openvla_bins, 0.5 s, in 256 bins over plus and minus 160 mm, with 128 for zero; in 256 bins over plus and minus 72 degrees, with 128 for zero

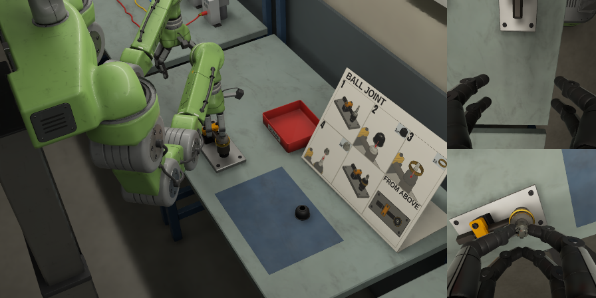R -24 -53 1779, 8 74 67, 11 66 -74, 11, tips 19 -13 146, 18 15 145, -18 6 145, -18 -4 145. L -138 -256 1914, 8 74 66, -90 34 -27, 90, tips 18 53 146, 18 -53 146, -18 -53 146, -18 53 146. Base. Camera 1260, -8 -74 -67

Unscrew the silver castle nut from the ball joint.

130 132 124 125 100 103 0 128 128 128 129 128 128 128 128 128 128 128 128 128 128 128 128 128 128 182 128 128 128 128 128 128 128 128 128 128 128 128 128 128 128
